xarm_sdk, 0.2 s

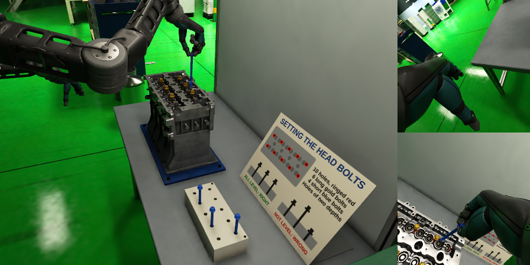R 531 -619 461, 1 -1 -100, 64 -77 2, 4, tips 15 36 124, 24 55 125, 6 56 125, -10 44 56. L 576 -4 163, 0 0 -100, -100 0 0, 96, tips 15 12 123, 21 -106 124, 4 -106 125, -13 -107 122. Camera -445 -968 782, 80 26 -54, 32 -95 0
right.set_servo_cartesian([531.3, -618.9, 461.1, 178.9, -0.1, 39.7])
right.set_gripper_position(38)
right.move_thumb(14.9, 36.3, 123.7)
right.move_index(24.0, 54.6, 125.3)
right.move_middle(6.4, 56.4, 125.3)
right.move_ring(-10.1, 43.6, 55.9)
left.set_servo_cartesian([575.9, -3.7, 163.3, -180.0, 0.1, -90.0])
left.set_gripper_position(850)
left.move_thumb(15.0, 12.0, 123.1)
left.move_index(21.1, -105.6, 124.2)
left.move_middle(4.0, -106.2, 125.3)
left.move_ring(-12.6, -106.9, 121.5)

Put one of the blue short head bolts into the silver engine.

right.set_servo_cartesian([566.2, -591.8, 460.0, 178.8, -0.2, 39.8])
right.set_gripper_position(0)
right.move_thumb(16.4, 47.9, 119.7)
right.move_index(22.2, 48.4, 123.2)
right.move_middle(5.8, 49.2, 121.5)
right.move_ring(-10.0, 43.7, 55.8)
left.set_servo_cartesian([576.0, -3.9, 163.3, -180.0, 0.0, -90.0])
